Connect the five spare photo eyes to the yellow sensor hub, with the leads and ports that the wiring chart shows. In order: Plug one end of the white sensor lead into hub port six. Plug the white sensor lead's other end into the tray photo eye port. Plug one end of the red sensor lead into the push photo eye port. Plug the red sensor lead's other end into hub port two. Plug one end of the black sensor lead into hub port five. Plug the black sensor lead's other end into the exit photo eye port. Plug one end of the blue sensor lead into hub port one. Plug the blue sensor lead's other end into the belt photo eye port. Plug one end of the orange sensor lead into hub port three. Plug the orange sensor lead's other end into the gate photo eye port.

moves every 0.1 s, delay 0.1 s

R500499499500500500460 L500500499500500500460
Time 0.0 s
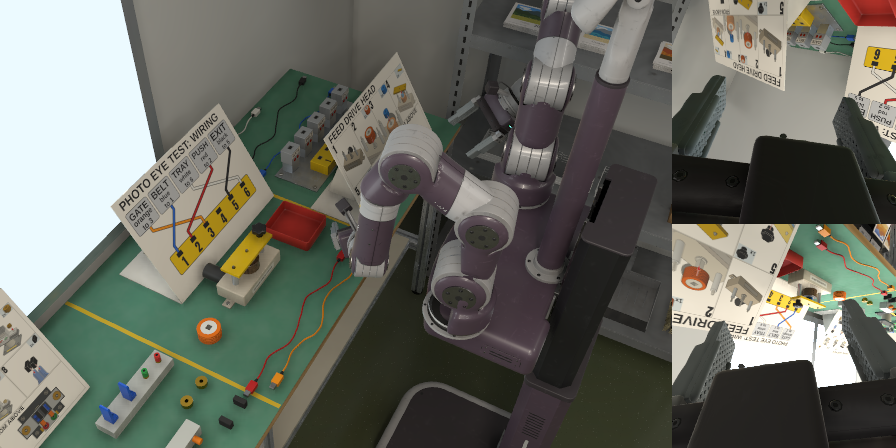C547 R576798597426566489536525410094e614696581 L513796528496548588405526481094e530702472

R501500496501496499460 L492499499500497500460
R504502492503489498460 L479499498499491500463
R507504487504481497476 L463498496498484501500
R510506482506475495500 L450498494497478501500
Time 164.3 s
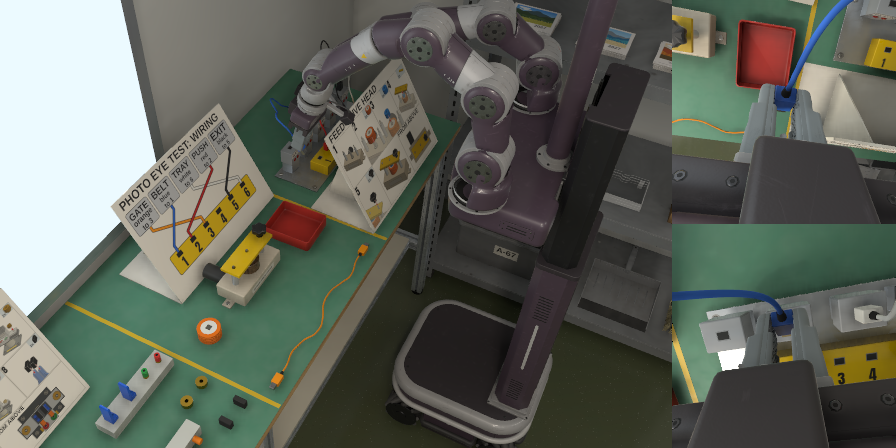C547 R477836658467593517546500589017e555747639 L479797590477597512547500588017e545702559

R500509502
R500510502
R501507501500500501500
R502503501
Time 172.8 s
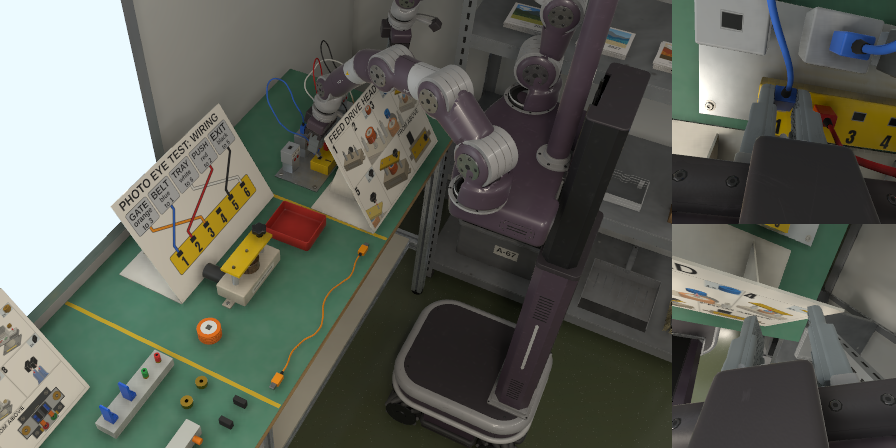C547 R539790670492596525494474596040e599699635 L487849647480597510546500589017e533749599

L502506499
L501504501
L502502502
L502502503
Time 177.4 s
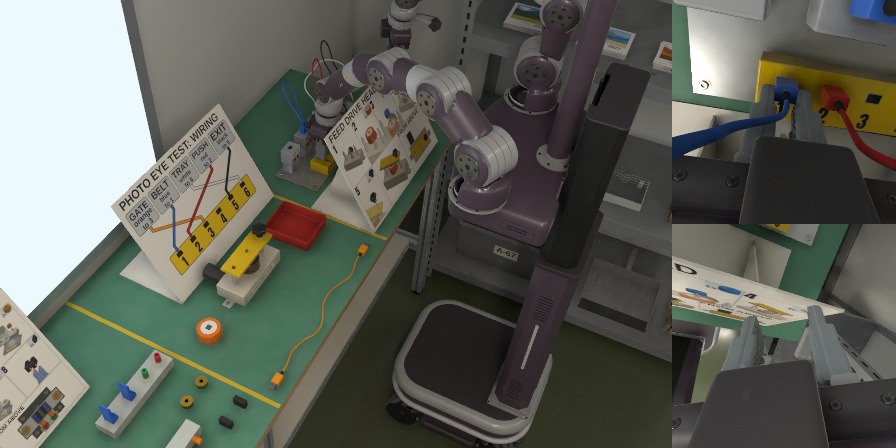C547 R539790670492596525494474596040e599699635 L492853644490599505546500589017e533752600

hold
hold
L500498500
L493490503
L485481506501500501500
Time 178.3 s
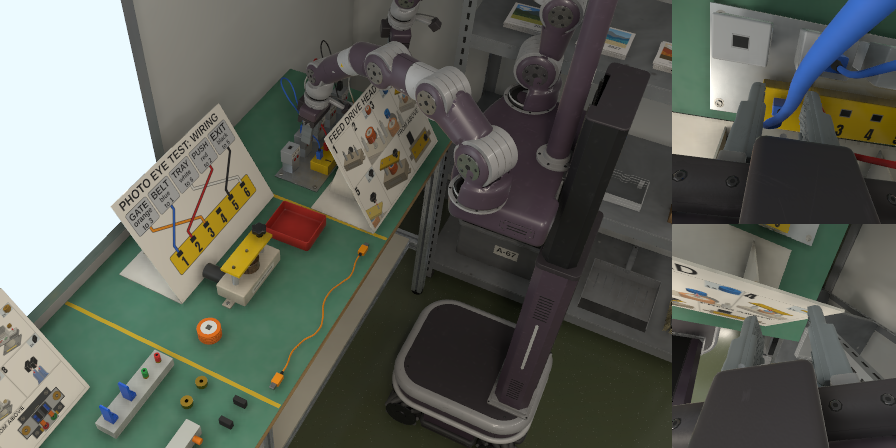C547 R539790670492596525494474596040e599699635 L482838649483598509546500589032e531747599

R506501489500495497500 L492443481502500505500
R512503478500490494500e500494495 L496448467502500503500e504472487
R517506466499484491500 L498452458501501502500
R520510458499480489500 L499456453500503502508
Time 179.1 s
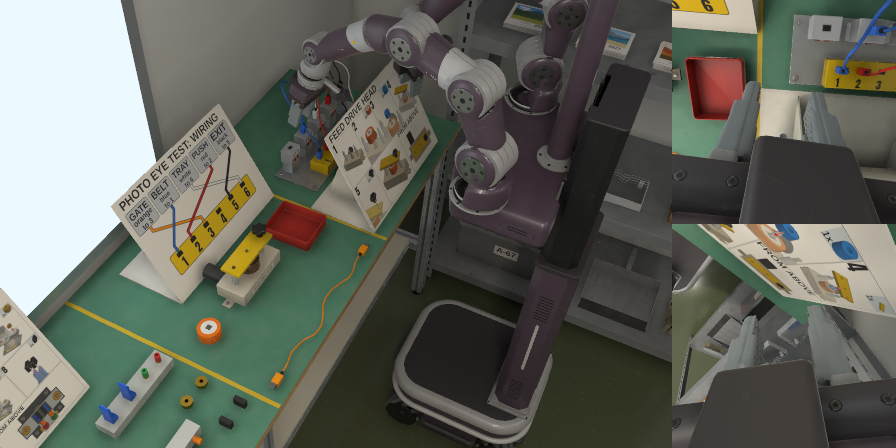C547 R551800644506597524448483583040e599697629 L478801617477596512559504581040e539714575

R508540463498480489500e484511491 L499499434487529496500e494480477
R506537469498483490500 L500500434487530496500
R505532475498487492500 L503503434486532497500
R504527480498490494500 L505506434486532497500
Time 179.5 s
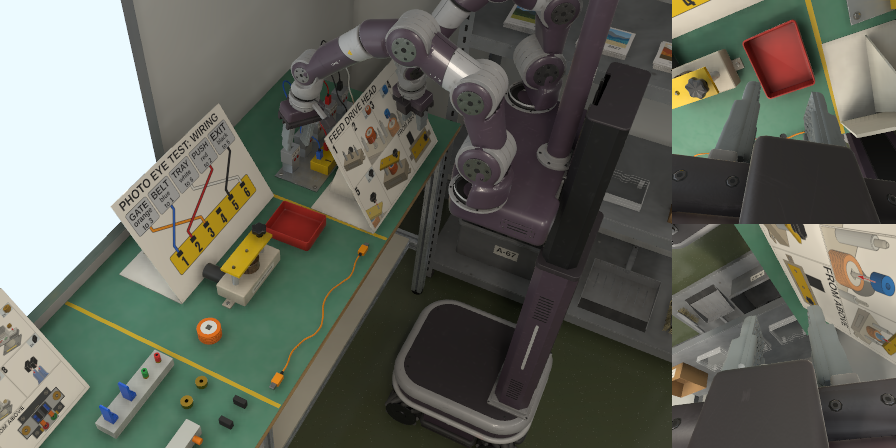C547 R554816630516596525425495566040e588705623 L477800590484599504587512548040e538706564

R503518485498492496500 L509511437486532497500
R503512491499495498500 L513516440486532496500
R502506496499497499500 L517522444486533497500
L521527448486532497500
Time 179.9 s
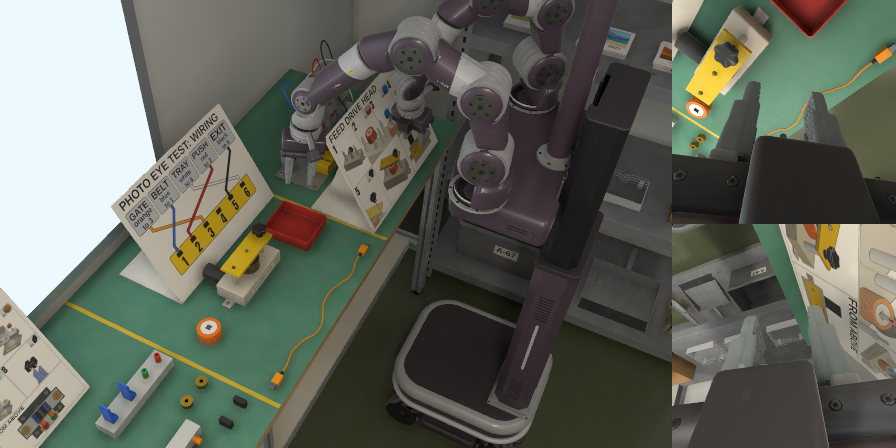C547 R555823625518595526419500559040e582711618 L480806564487599491599513500040e539705556

R501499500 L523529453486530497500
L523529458487528497500
L519524467490523498500
L516519473492519498500
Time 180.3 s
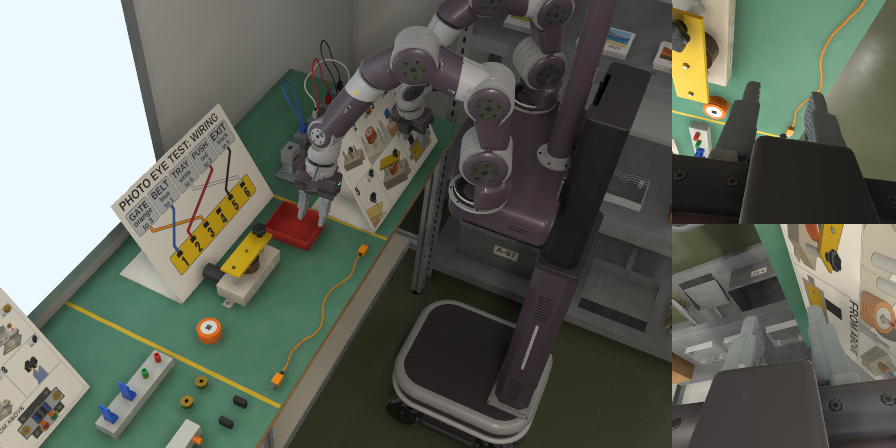C547 R555823624518595525418500558040e582711618 L488818545485597480590506458040e539707551

L512513481494513499500
L509509488496509499500
L505504494
hold
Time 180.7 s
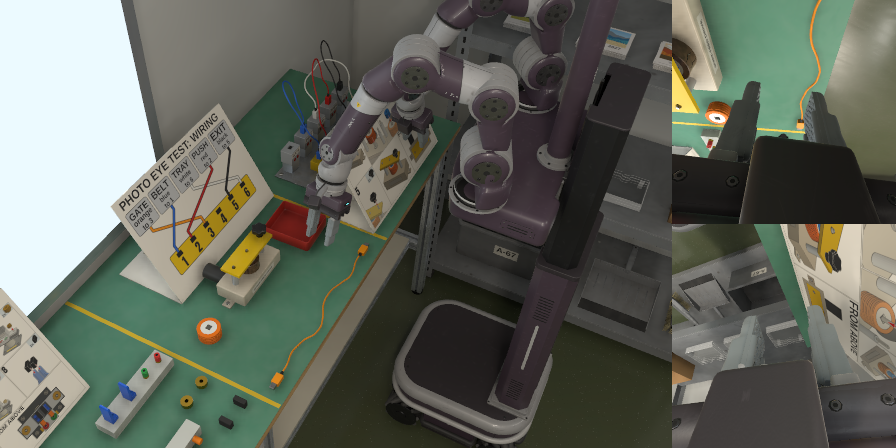C547 R555823624518595525419500558040e582711618 L492823538482595476582500442040e539710548

hold
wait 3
L502499501
hold
hold
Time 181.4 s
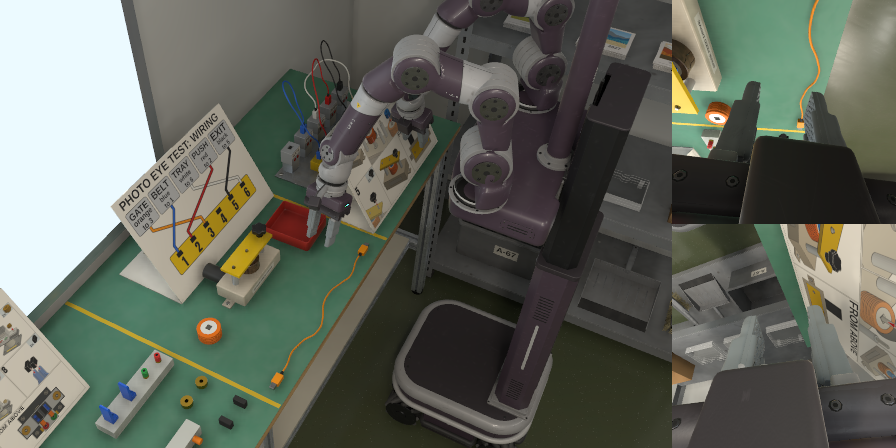C547 R555823624518595525419500558040e582711618 L492823538482595476581500442040e539710548

hold
B500503501
B501512504
B503525509
L499501497500500500500 B504538514
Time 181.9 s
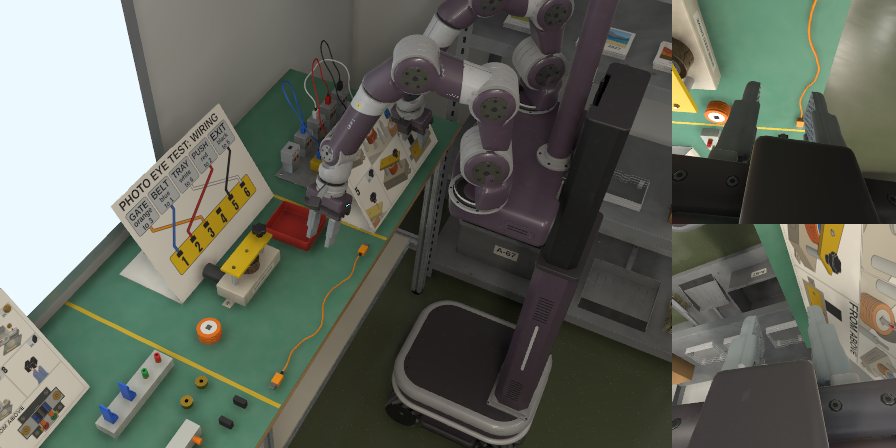C547 R554823623518595525418500558040e580711616 L492823536482595475582500442040e538710546

R498499495 B504548517
B505555520
L501499498 B505561522
B505563523
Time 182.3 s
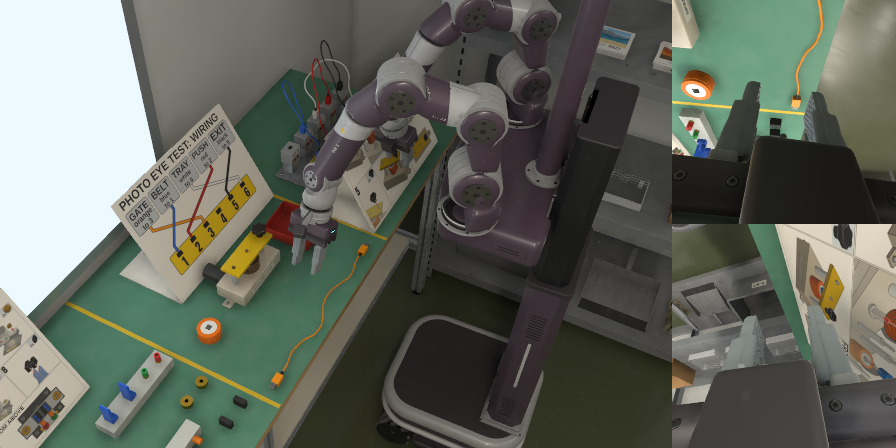C547 R541823603517595526416500554040e568711599 L483824513484595474584500446040e529710526

B505561522
B505556520
B504548518
B504539514
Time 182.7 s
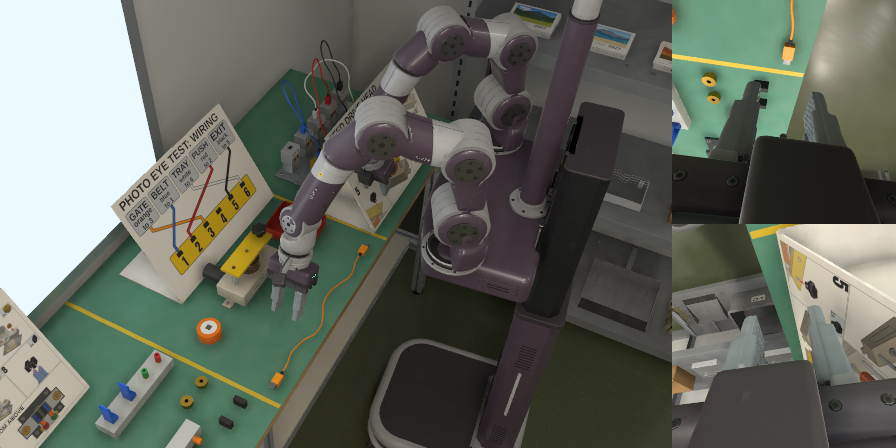C547 R526823576515595527412500548040e554711574 L474824483485595474588500452040e520710499

B503527510
B501514505
hold
hold
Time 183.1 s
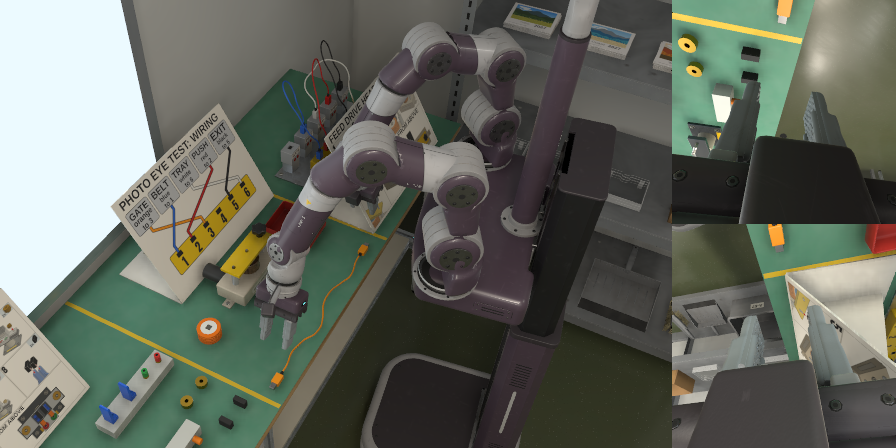C547 R519823563515595528411500545040e547711562 L470824468486595473589500455040e516710486

hold
hold
hold
hold
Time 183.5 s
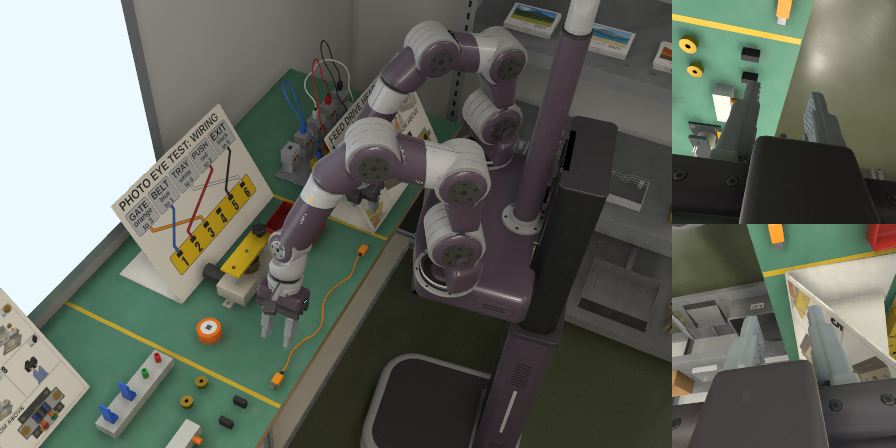C547 R520823564514595527411500545040e547711561 L471823469486595473589500455040e515710486

hold
hold
R502510501503500499500 L501509502497500501500
R501522500506500497500 L501521503495500503500
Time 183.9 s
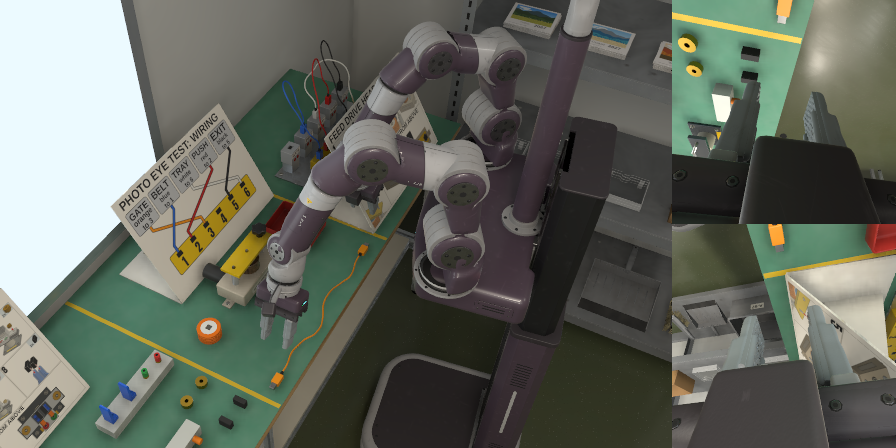C547 R520823564514595528411500545040e547711561 L470823468486595473589500455040e515710486

R500533499509500495500 L500533504492500504500
R500540499511500495500 L499540504490501505500
R501544500512500495500 L500543505489501506500
R502543500511500495500 L501541505489501507500
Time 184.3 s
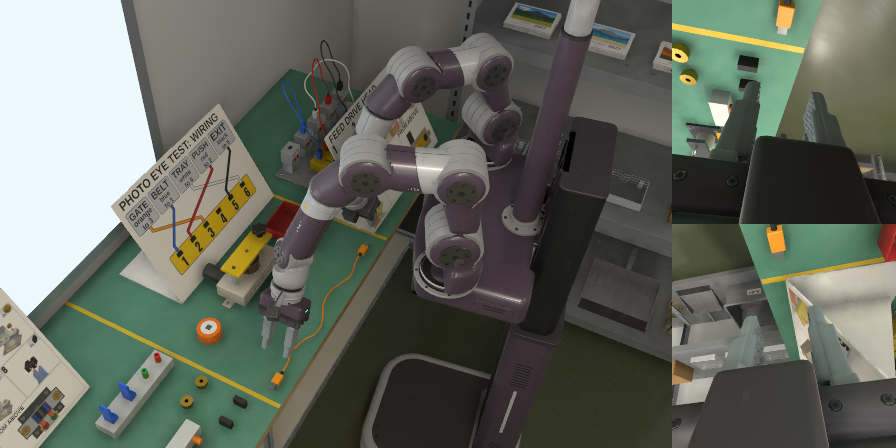C547 R519836563520590539411501546040e538724554 L470836470482591463589499455040e513723490

R502536500510500495500e488527489 L501534505491501506500e491538514
R501528500508500497500 L501527504493500505500
R501521500506500498500e487526488 L501519504495500503500e491521510
R501514500503500499500e490516492 L501512502497501502500e493513507
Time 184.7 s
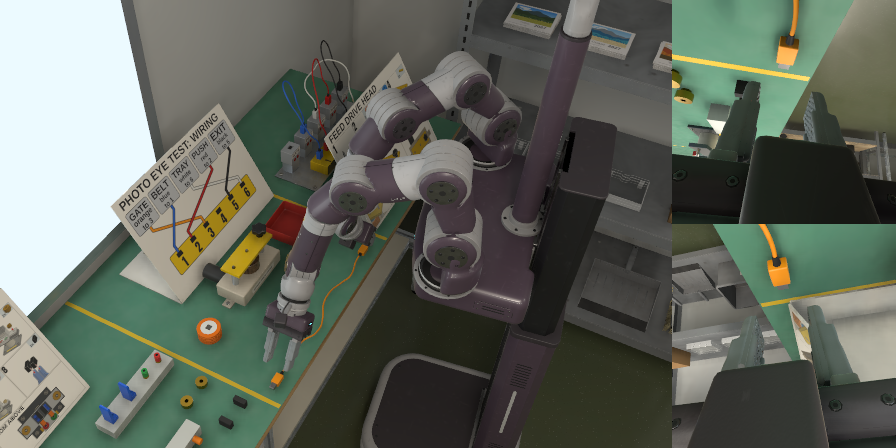C547 R519852563527581552411500546040e530742547 L469852471475584451589500455040e510740495

R501506500501500499500 L501505501e496506503
L502501501499500501500
hold
hold
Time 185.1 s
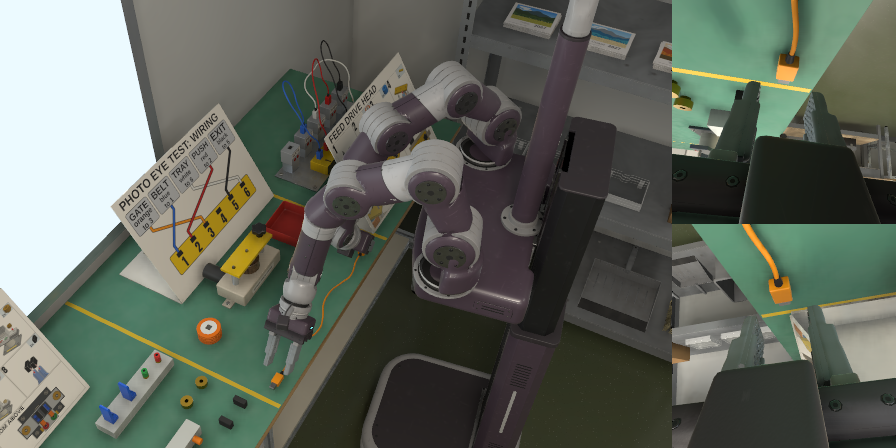C547 R519855563529579554411501546040e527747545 L469855472474582449589500454040e509743497

R501508502500500501492 L501505499500500500492
R502515502e493511497 L500511498
R502516503 L499513498500501500500e491510499
R502514503 L500512498
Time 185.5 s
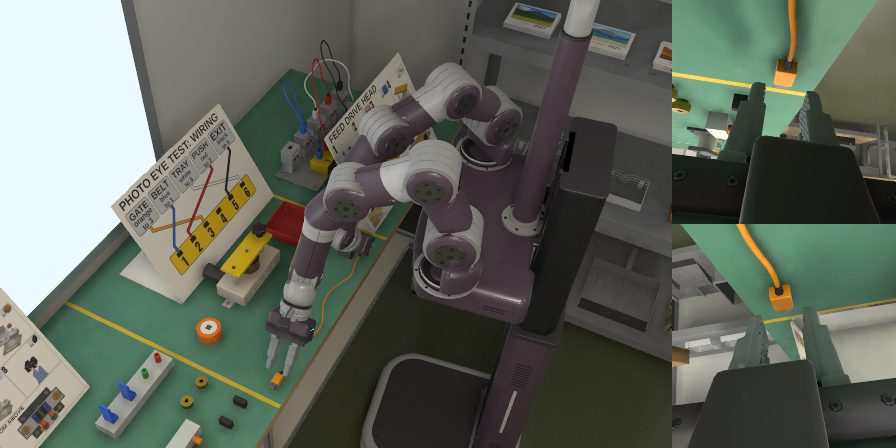C547 R520859563528579555411500546032e526749544 L469858472474582449589500454032e508746497

R503512503 L500510499
R503509502 L500508499
R502505502 L501507499
R501501501 L501506500
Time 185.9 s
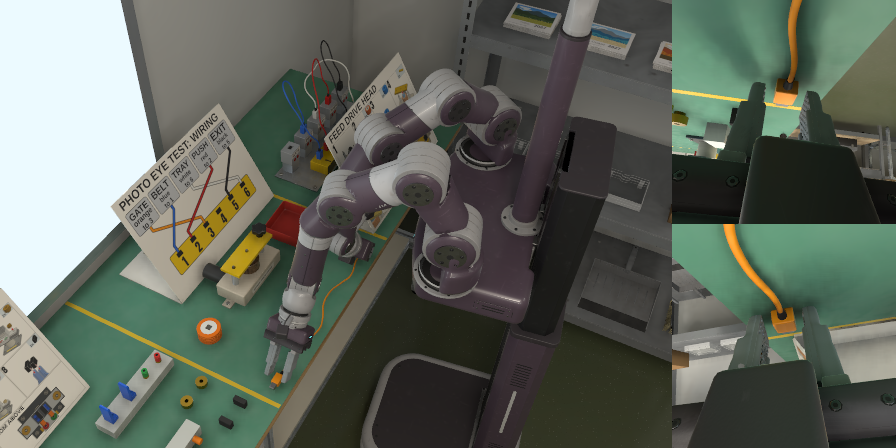C547 R520864564528579555411500546032e525754544 L469863471473582449589500454032e505750497

hold
hold
R501501501500499500468 L500502500501500499468
hold
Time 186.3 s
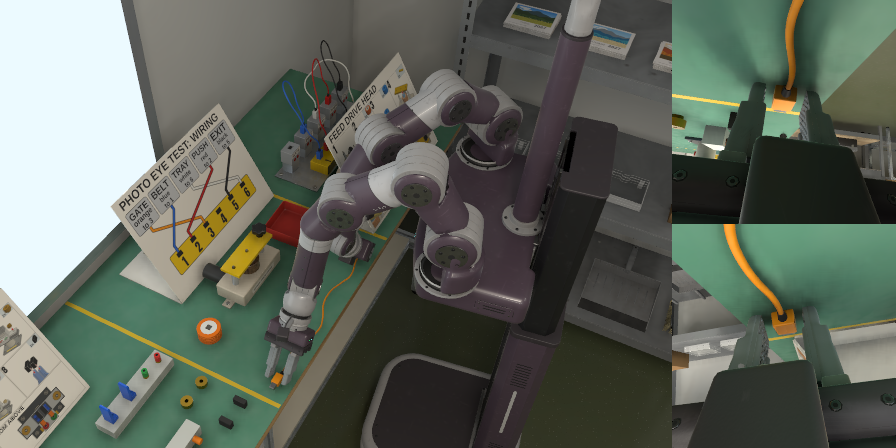C547 R520864564528579554411500546032e525754544 L469864470473581449589500454031e505751497

L501501500
hold
hold
hold
